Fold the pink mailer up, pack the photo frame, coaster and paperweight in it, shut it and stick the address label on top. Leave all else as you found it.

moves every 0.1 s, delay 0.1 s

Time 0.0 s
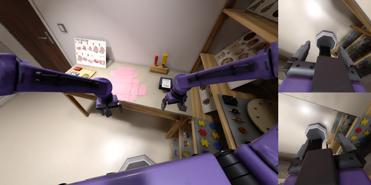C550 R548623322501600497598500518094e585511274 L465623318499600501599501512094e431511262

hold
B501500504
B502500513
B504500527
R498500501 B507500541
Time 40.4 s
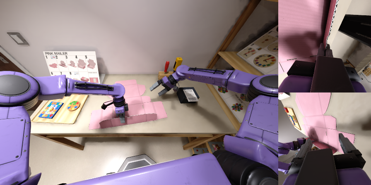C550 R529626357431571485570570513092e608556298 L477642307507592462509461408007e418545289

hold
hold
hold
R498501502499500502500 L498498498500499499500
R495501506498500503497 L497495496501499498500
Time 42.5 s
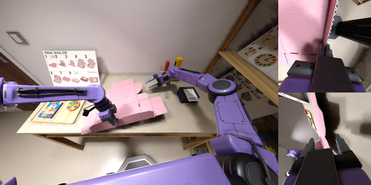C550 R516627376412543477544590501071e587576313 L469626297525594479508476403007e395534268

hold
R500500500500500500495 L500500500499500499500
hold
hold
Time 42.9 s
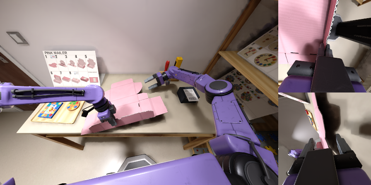C550 R516628377412542477543590501069e587576313 L469626296526594479508476403007e395534268

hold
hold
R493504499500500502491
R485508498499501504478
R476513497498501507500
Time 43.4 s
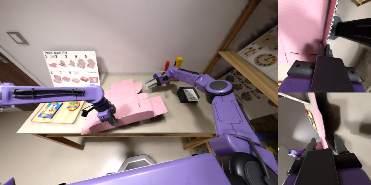C550 R515628377412541477542591501049e585577313 L469626296526594479508476403007e395534268

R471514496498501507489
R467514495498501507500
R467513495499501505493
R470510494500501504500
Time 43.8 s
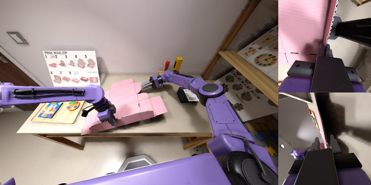C550 R504633375408533477534594498029e580583314 L469626296526594479508476403007e395534268

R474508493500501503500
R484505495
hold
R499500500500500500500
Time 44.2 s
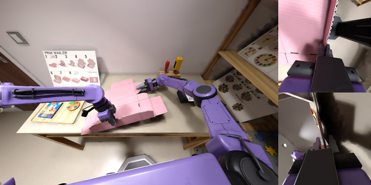C550 R496636373407530478531595497030e577585315 L469626296526594479508476403007e395534268

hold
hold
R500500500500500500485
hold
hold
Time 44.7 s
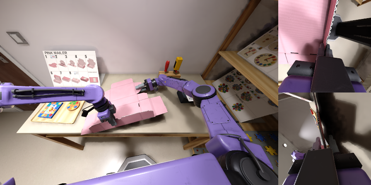C550 R496636373407530478531595497014e577585315 L469626296526594479508476403007e395534268

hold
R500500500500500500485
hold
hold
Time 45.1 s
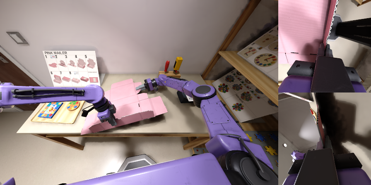C550 R496636373407530478531595497006e577585315 L469626296526594479508476403007e395534268

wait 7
R500498500502500500500 L500501500
R499496501506499502500 L500503499500500500500
R499494501511499503500 L501505499500500501500
R500494501514498504500 L501506499500500503500
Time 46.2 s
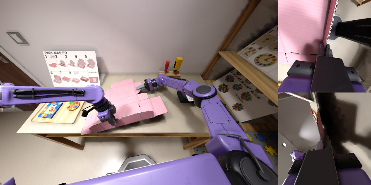C550 R496635373407529478530596502006e578585315 L469626296526594479508476403007e395534268

R500493501515498504500 L501506499500500503500
R500493500516498504500 L501506499500500503500
R500493500516499504500 L501506499500500503500
R500493499515499504500 L502506499500500503500
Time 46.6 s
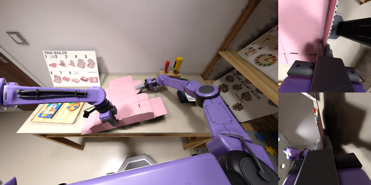C550 R496633373406528481524595520006e581584314 L469629296523595480508478403007e398534270

R500493499515499504500 L502507499500500503500
R501493499515500504500 L502507500500500503500e507500506
R501494498514500504500 L501506500500500503500
R502495498514500504500 L501506500500500503500
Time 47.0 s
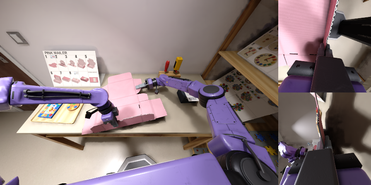C550 R496631372405527485520591538006e585583313 L470631296519596481509479403007e401533272

R502495497513500504500 L501506500500500503500
R502496497512500503500 L501506501500500503500
R502497497512500503500 L501506501500500503500
R502497496511500503500 L501506501501500502500
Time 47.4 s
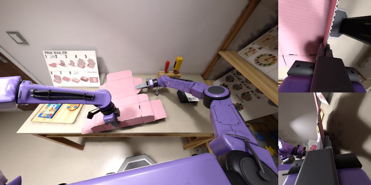C550 R496630371404525489516585551006e589583311 L470634297515597482509480402007e404533274

R503497495510500503500 L501506500501500502500
R503497495510500503500 L501505500501500502500
R503498496509500503500 L501505501501500503500
R502498496509500503500 L501505502501499503500
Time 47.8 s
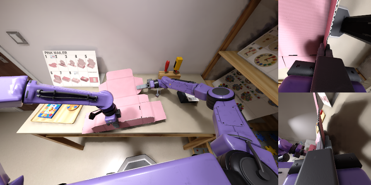C550 R498629369403522492513578561006e593584310 L471636297512598483509482402007e407532276

R502499496509501503500 L501506502501499503500
R502499495508501502500 L501506501501499503500
R503499495507501502500 L502506501
R503500494507500502500e508507494 L502506501501500502500
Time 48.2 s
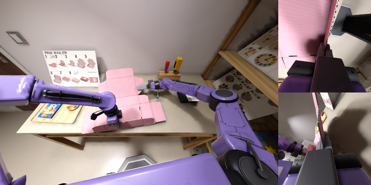C550 R498628367402519495511573568006e596585308 L471639297508598484510484402007e411532277

R503501494507500503500 L502506501500500502500e507502505
R502502495505500502500 L501504501500499502500
R501501497503500501500 L501502501
hold
